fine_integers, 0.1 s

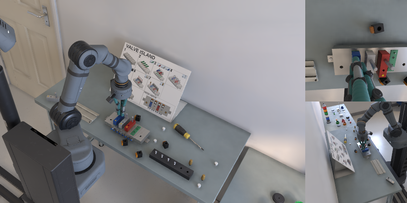R 434 58 939, -1 0 -100, 68 -73 0, 7. Base. Camera -434 -607 2087, 63 35 -69, 55 -83 7
43365,5754,93916,-29214,-11463,67,734,0,0,0

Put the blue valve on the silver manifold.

43365,5754,93916,-29214,-11468,72,1954,0,-11,0
